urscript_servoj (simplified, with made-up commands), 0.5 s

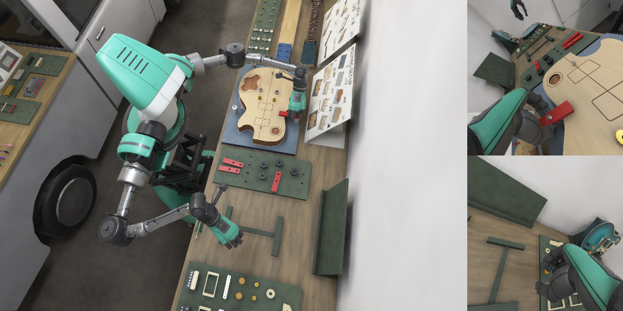R joints 114 92 -85 119 71 -86 51, 453 -416 207, 0 1 -100, 91 -42 -1, 28, tips 15 25 124, 21 68 125, 4 69 125, -12 69 122, -27 71 109. L joints 85 41 -69 60 111 -85 -73, 592 222 73, 0 0 -100, 0 100 0, 19, tips 15 -29 124, 24 -63 126, 6 -63 125, -10 -43 56, -22 -42 51. Torso joints 233. Base. Camera 590 -599 1303, -17 40 -90, 97 22 -8
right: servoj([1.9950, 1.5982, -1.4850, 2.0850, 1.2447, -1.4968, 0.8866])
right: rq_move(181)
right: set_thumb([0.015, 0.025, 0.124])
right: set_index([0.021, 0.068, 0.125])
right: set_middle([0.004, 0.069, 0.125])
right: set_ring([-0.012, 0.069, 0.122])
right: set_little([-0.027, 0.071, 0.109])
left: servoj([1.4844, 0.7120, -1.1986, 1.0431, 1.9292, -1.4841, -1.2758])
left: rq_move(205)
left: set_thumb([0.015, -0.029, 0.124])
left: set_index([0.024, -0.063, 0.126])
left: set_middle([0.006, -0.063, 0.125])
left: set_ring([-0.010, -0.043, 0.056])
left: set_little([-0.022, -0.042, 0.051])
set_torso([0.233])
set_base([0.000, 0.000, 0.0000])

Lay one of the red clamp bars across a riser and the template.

right: rq_move(180)
right: set_thumb([0.015, 0.025, 0.125])
right: set_ring([-0.012, 0.070, 0.122])
right: set_little([-0.028, 0.072, 0.109])
left: servoj([1.4838, 0.7117, -1.1991, 1.0437, 1.9285, -1.4832, -1.2758])
left: rq_move(186)
left: set_thumb([0.015, -0.025, 0.124])
left: set_index([0.024, -0.066, 0.126])
left: set_middle([0.006, -0.067, 0.125])
left: set_little([-0.021, -0.041, 0.051])
set_base([0.000, 0.000, 0.0001])
